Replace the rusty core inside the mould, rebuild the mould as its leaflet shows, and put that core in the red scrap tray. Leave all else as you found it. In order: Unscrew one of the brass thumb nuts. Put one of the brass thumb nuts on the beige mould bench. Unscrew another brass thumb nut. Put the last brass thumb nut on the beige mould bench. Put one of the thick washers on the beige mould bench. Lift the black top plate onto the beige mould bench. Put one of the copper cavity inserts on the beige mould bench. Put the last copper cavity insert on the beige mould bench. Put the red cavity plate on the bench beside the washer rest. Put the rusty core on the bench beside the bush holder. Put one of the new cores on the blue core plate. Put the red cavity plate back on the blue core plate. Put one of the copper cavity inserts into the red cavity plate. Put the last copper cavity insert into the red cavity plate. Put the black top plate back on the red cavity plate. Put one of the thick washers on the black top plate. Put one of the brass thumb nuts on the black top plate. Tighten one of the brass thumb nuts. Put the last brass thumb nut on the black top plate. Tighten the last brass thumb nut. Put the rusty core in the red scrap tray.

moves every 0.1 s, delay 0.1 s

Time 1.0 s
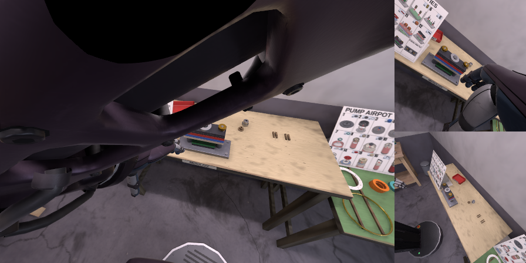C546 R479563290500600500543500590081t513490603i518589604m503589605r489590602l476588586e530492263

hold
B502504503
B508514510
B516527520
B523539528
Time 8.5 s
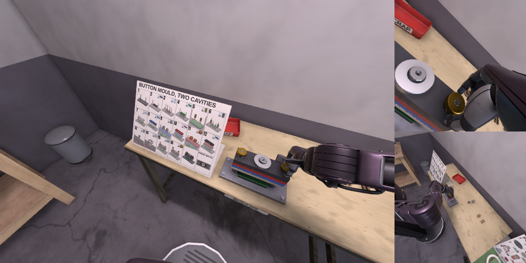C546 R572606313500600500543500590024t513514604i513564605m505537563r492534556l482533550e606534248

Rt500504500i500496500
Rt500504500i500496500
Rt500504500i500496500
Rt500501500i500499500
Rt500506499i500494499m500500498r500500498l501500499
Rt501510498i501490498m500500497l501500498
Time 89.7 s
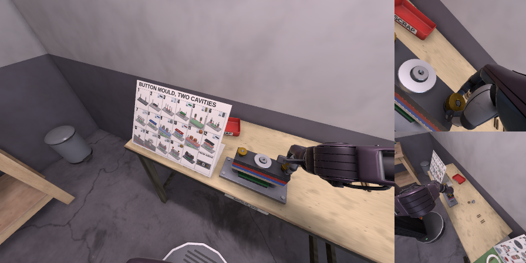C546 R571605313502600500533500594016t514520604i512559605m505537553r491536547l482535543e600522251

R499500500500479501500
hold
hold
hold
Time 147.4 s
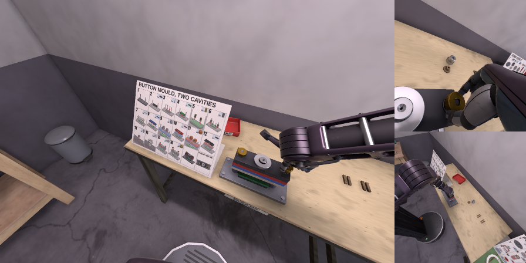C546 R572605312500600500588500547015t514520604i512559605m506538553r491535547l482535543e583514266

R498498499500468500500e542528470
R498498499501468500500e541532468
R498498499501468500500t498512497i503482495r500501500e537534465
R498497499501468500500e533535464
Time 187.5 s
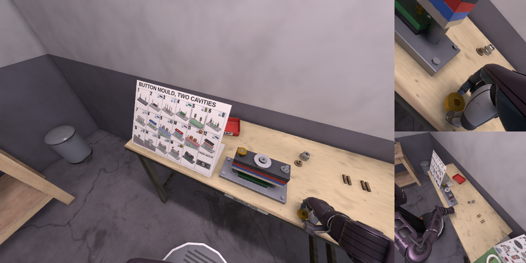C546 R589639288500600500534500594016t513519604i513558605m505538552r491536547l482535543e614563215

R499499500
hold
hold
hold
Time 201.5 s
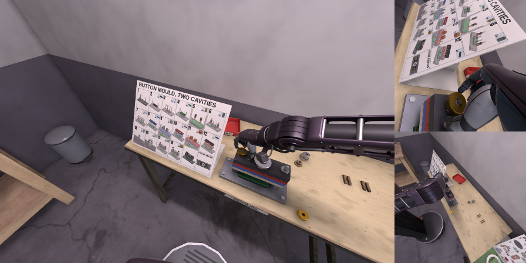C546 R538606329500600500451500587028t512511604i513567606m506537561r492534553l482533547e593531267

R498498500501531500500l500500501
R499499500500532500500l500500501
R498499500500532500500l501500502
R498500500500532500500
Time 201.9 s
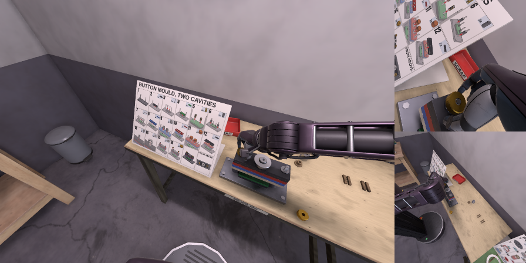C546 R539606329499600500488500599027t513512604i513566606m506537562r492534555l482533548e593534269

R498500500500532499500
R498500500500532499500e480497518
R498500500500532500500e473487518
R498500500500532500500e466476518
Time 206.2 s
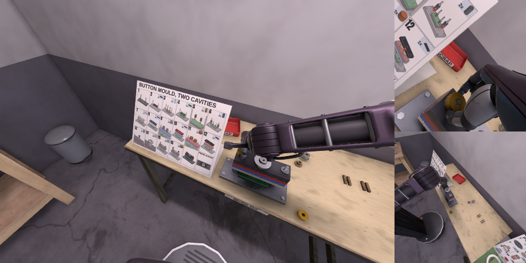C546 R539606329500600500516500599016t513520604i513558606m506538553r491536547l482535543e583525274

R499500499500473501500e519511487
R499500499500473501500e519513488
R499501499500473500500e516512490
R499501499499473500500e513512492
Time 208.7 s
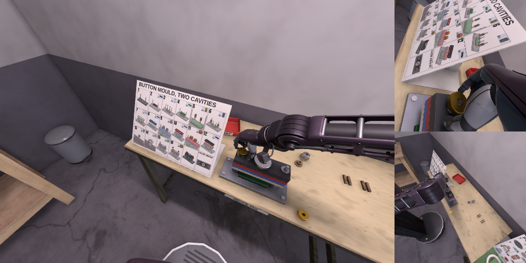C546 R538606329500600499450501587027t512512604i513567606m505536562r491534553l482533547e594531267

R498498501501534500500r500500502l500500501
R497499500500534500500l500500501
R498499500500533500500r500500501l501500502
R498500499500534500500
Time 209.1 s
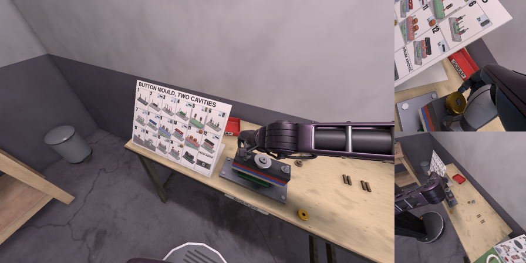C546 R539605329500600500492500600027t512512604i513567606m505536562r491534555l482533548e593535270

R499500500500534500500e480494518
R498500500500534500500e474487520
R498500500500533499500e467478519
R498499499500533499500e461473518
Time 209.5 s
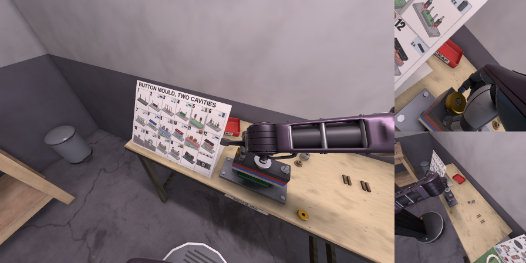C546 R539606329499600500536500593027t512512604i513567606m505536562r491534555l483533550e586534276

R499499500500533499500e459473516
R499499500500533500500e460478514
R499500500500534500500e460482512
R499499500500534500500e461486510
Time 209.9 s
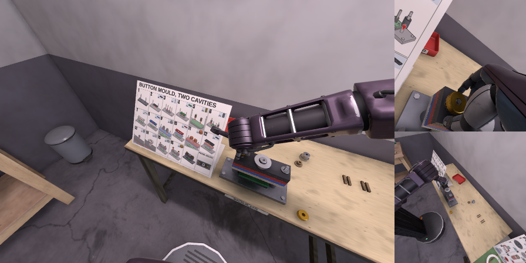C546 R540606328499600500572500569027t512512604i513567606m505536562r491534555l483533550e572525282

R498499500500533499500
R498499499500533499500
R499500499500529500500
R500500499500518500500
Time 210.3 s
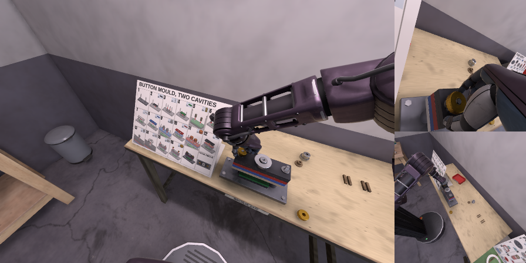C546 R539605328500600501595500531027t512512604i513567606m505536562r491534555l483533550e560522286

hold
hold
Rt500505500i500495499
hold
R499500500t500505500i500495500
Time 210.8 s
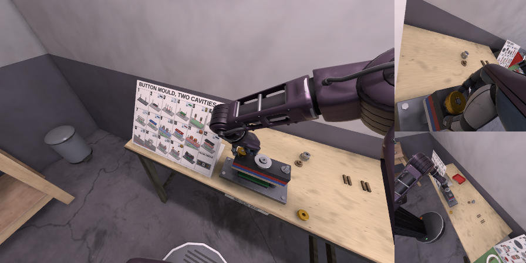C546 R539605328500600500598500521026t512513604i513565605m505536562r491534555l483533550e558524288

Rt500504500i500496500
Rt500504500i500496500
Rt500504500i500501500
Rt500504500i500501500
Rt500503499i500495499
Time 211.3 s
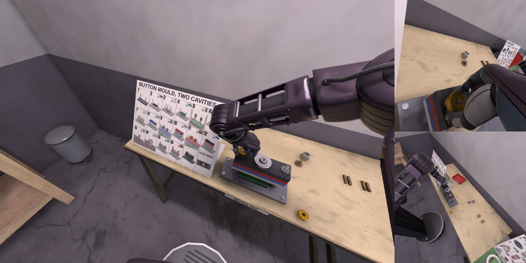C546 R539606328500600500598500522017t513520605i513562605m505536562r491534555l483533550e558524288

Rt501509498i501489498m500500498r500500498l500500498
Rt501514496i502484496m500500497
Rr500500497l500500498
Ri502486497m500500497l500500498
Rr500500498
Rm501500497r500500498l501500498
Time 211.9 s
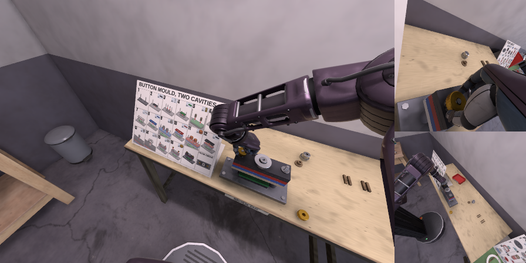C546 R539606328500600500598500521015t513521604i513560605m505536558r491534552l482533547e558524288

Rr500500498
R499499500500499500500m500500497r500500498l500501498
R499499500500492500500
R499499500500482500500r500501498e506492495
R499499500500475500500m500501499l500501499
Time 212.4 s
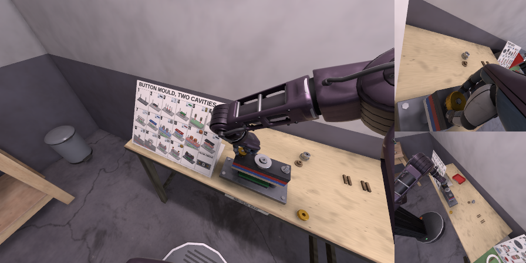C546 R539606328500600500597500525015t513521604i513560605m505537554r492534550l482534544e559523287

R499499500500473500500
R499499500500472500500
R499499500500472500500m500501499r500501499e514493490
R499500500500473500500
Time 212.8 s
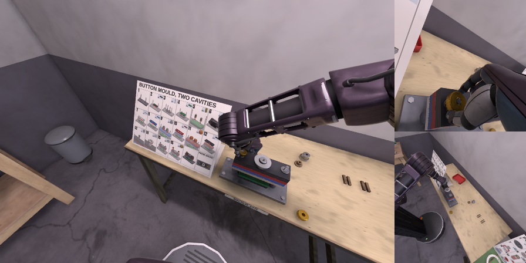C546 R539606328500600500583500556015t512521604i513560605m505537553r492535548l482535543e563521285

R499500500500473500500e525505490
R499500500500473500500e536515489
R499500500500473500500e537517488
R499500500500472500500
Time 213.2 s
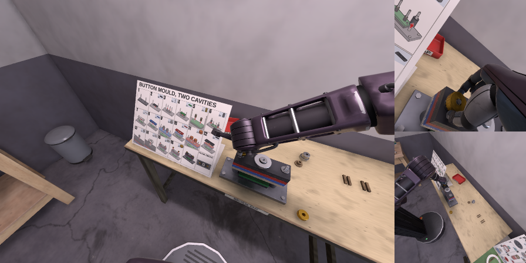C546 R539606329500600500558500582016t512521604i513559605m505538552r492536548l482535543e572522281

R499499500500472500500
R499499500500473501500
R498500500500473501500
R498500499500473500500
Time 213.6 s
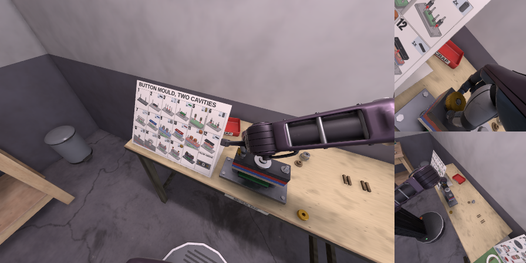C546 R539605329500600500525500597016t513520604i513559605m505538552r492536548l482535543e581524276

R498500499500473500500e518507487
R498500500500473500500e519509488
R499500500500473500500e519512488
R499500499500472500500e516511490
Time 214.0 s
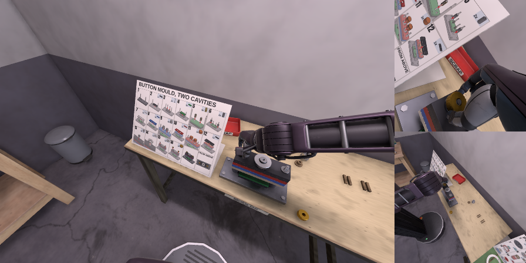C546 R539606329500600500489500599016t512520604i513559605m505538552r492536548l482535543e588527271

R499500499500472500500e514511491
R499500499500472500500e510509493
R499500499500473500500
R499500499500481500500
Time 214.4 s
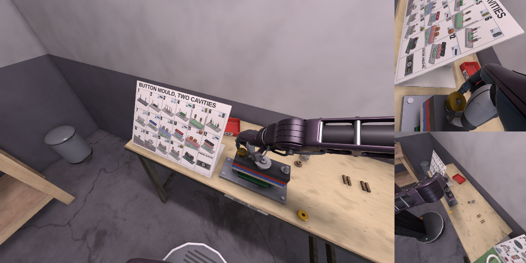C546 R538606329500600500454500589016t512521604i513559605m505538552r492536548l482535543e593531267

Rt503514497r500501499l500500499
R498500500
R498500499500499500500
R498500499
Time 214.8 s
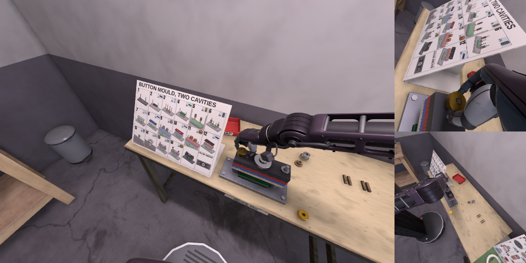C546 R538606329499600500440500580016t513521604i513559605m505538552r492536547l482535543e593530267

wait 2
Rt501508498i501492498
Rt500501500i500499500
Rt500498500i500502500
Rt500496500i500504500
Rt500493500i500506500m500499501r500499501l500500501
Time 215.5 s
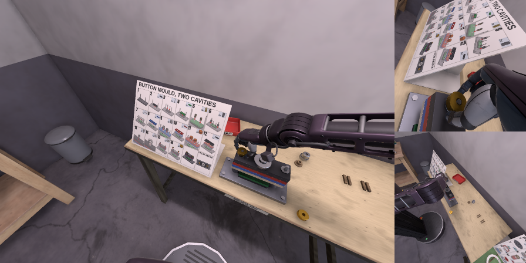C546 R538606329499600500439500580019t513519604i513562605m505538552r492536547l482535542e593530267

Rm500499505l500499503
Ri500502500m500498506r500498505l500498505
Rm500499506r500499503l500499503
R499499500500505500500m500500505r500499506e502502500
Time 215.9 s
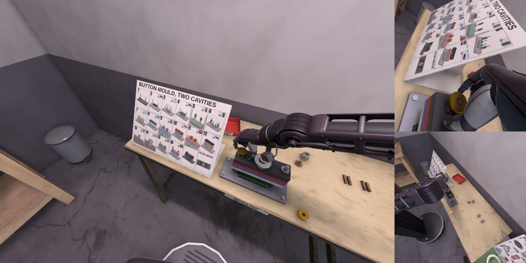C546 R538606329499600500439500580026t513513604i513566605m505536558r492534550l482533546e593530267

R499500499500516499500l501500501e504508499
R499500499500527499500
R498500500500533500500m500500501l500500501
R498498502501534500500r500500501l500500501
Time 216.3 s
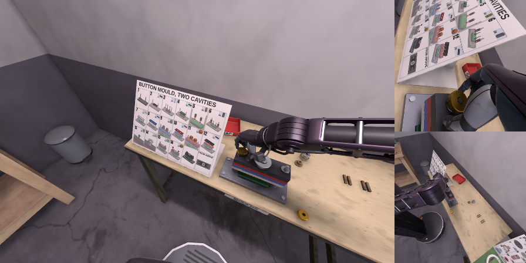C546 R539606329500600500459500591027t513512604i513566605m505537562r492534555l482533548e594533267

R498499501500534500500l500500501
R498500500500534500500l500500502
R498500499500534500500
R498500500500533500500e480495518
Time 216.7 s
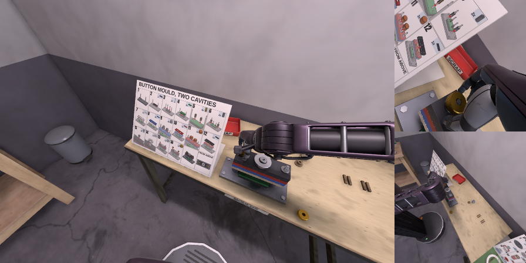C546 R539606329499600500503500600027t513512604i513566605m505536562r492534555l482533549e592535271

R498499500500533500500e474487519
R499500499500533499500e467478519
R499499499500533499500e461473518
R499499500500534499500e459474516
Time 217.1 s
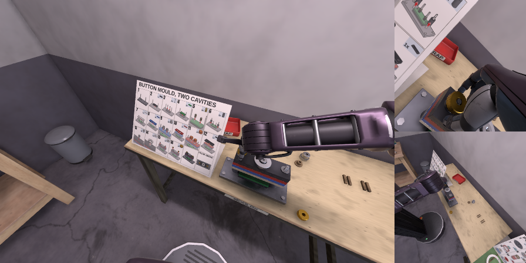C546 R539606329499600500545500589027t513512604i513566605m505536562r492534555l482533550e583532278

R498499500500534500500e459479515
R498500500500534500500e459482513
R499499500500533499500e461485511
R499499500500533499500
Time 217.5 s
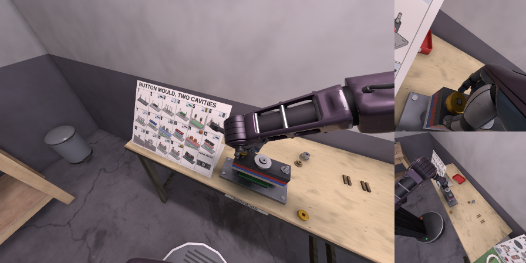C546 R540606328499600500580500560027t513512604i513566605m505536562r492534555l482533550e568523283

R499499499500533500500
R499500499500529500500
R500501499500517500500
R499500500
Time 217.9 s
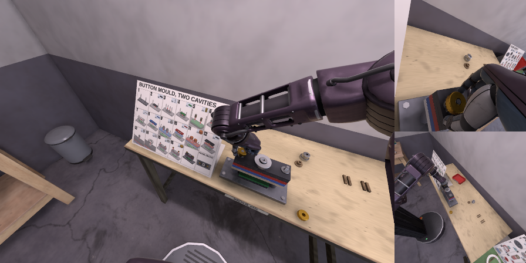C546 R540606328500600500597500524027t513512604i513566605m505536562r492534555l482533550e559523287

hold
Rt500505500i500495500
hold
Rt500505500i500495500
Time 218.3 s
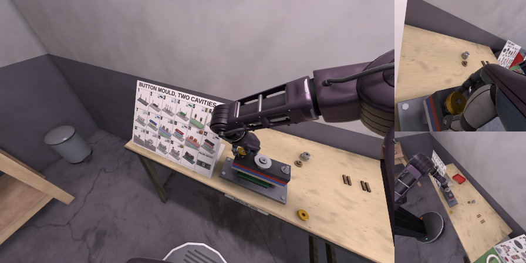C546 R540606328500600501598500522023t513515604i513564605m505536562r492534555l482533550e559524288

Rt500504500i500495500
Rt500504500i500495500
R499500499t500504500i500501500
Ri500496499
Rt500508498i501489498m500500498r500500498l501500499
Rt501513496i502484496m500500497l501500498
Rt501514496i502484496r500500497
Rt501515497i502484496m500500497l500500498
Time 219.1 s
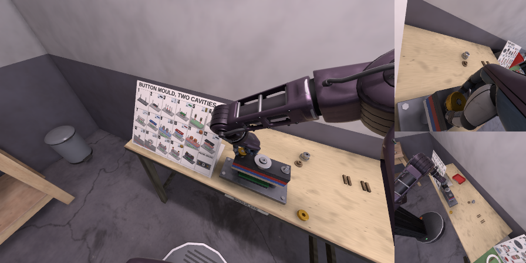C546 R540606328500600501598500522016t513520604i513559605m505537559r492534553l483533548e559524288

Rr500500498l500500498
Rm500500497r500500498l500500498
Rt500514496r500500498l500500498
R499500498
Rm500500498r500500498l500501498
hold
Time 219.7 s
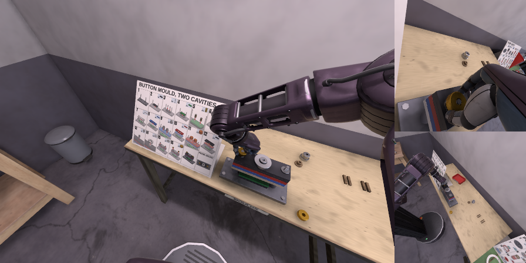C546 R540606328500600501598500522015t513520604i513559605m505537556r492534550l482533545e559524287

hold
R499500499499490500500t500509498i502488497m500501498r500501499l500501499
R499500499500480500500t499505499i501492499e505492494
R499499499500474500500t499506499i501491498m500501500
R499499499500473500500t499508498r499501499
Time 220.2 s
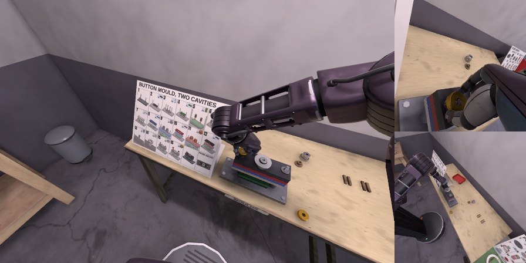C546 R540606328500600500594500533016t514520604i513559605m505537553r492534548l482535543e560523286

R498500499500472500500i501490498
R498500500500472500500t499509498i501489498
R498500499500472500500m500500499r500501499
R499500500500473500500i502488497e527506490
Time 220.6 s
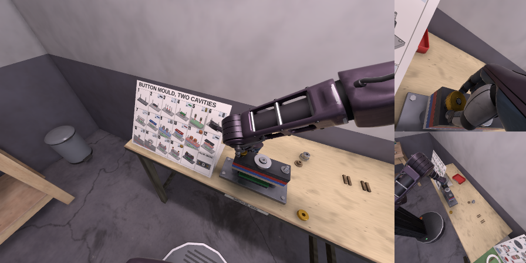C546 R539606328500600500576500565016t513520604i512560605m505538554r491535548l482535543e565520283

R499500499500473500500e534515490
R499500499500473500500t500510498i503486497
R498500499500473500500t500512497i502485496
R498500499500472500500t500514497i502484496
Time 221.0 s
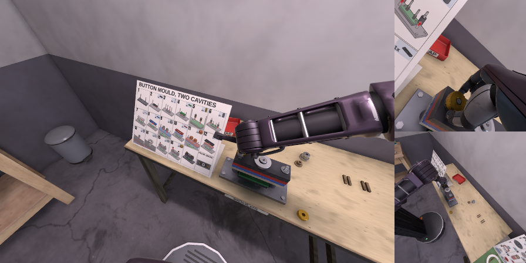C546 R539606328500600500549500587016t513520604i513559605m505538553r492536547l482535543e575523279

R498499499500473501500
R499499499500473501500
R498499499500473500500e519506486
R498500499500472500500e521510487
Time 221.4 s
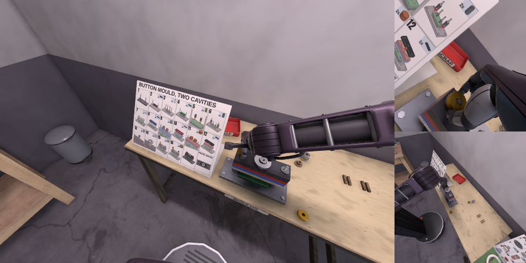C546 R539606329500600500515500599015t513521604i512559605m505538553r492536547l482535543e583524274

R498500499500473500500e520511488
R499499500500473501500e518511488
R499500499500473500500e515512490
R499500499500472500500e513511491
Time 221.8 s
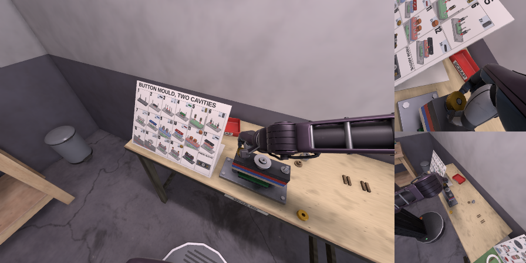C546 R539606329500600500478500598015t512521604i512559605m505538553r492536547l482535543e590528269

R499500499500472500500e509508495
R499500499500474500500
R499500500501483500500
hold
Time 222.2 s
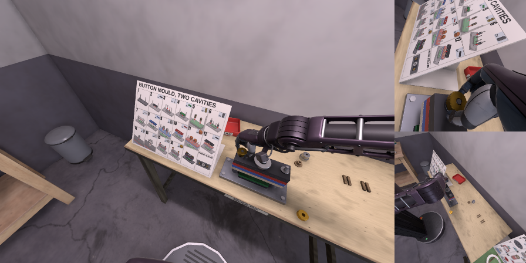C546 R538606329499600499445500584015t512521604i512559605m505538553r492536547l482535543e593531267

R498500499500498500500
hold
hold
hold
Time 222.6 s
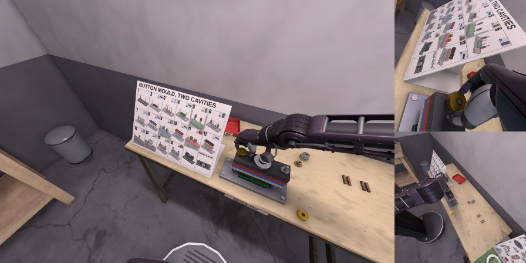C546 R538606329499600500440500580015t512521604i512559605m505538553r492536547l482535543e593531267

hold
Rt500507498i501492498
Rt501500500i500499500
Rt500498500i500502500
Rt500496500i500504500
Rt500492500i500507500m500499502r500500501l500500501
Rm500499506r500497503l500500503
Ri501503500m500498506r500498505l500499503
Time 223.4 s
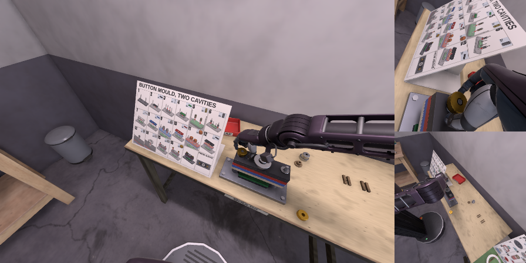C546 R538606329499600500440500580025t512514604i512566605m505537554r492536548l482535544e593531267

Rt501499500i501500500m500500505r500499503l501498505
R499500500500506500500m500500504r500500502l501498503e502503499
R499500499500518499500r500500502l500499502e504508499
R499500499500529499500l500500502
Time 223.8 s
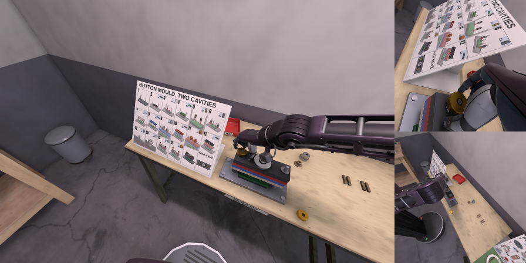C546 R538606329499600500443500582027t513512604i513567606m505536561r492534552l482533548e594531267

R499498500501533500500r500500502
R498498501501534500500r500500502
R498499500500534500500
R498500500500534500500r500500501
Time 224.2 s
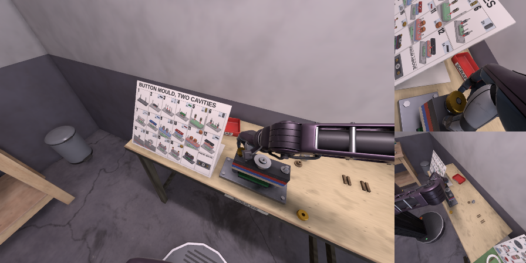C546 R539606329500600500483500598027t513512604i513567606m505536562r492534554l482533550e594535268

R498500500500533500500e483498516
R498500499500534500500e478493518
R498500499500533500500e473486519
R498499500500534500500e466477519
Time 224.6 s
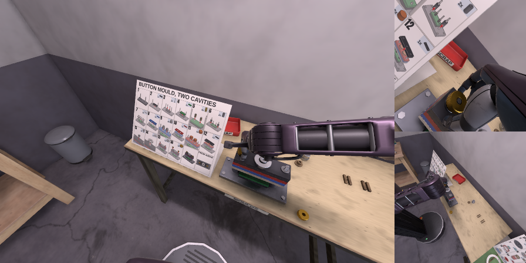C546 R539605329499600500527500596027t513512604i513567606m505536562r492534555l482533550e588535274

R499499500500534499500e460472518
R499499500500533499500e458474516
R499499500500533499500e460479514
R499499500500534500500e460483512
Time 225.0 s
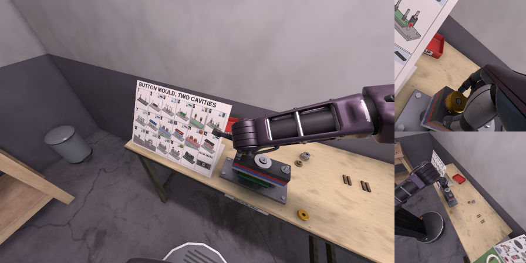C546 R540606328500600500565500576027t513512604i513567606m505536562r492534555l482533550e575526281

R498499500500534500500e462487511
R498499500500533500500
R499500499499533499500
R499500499499527500500
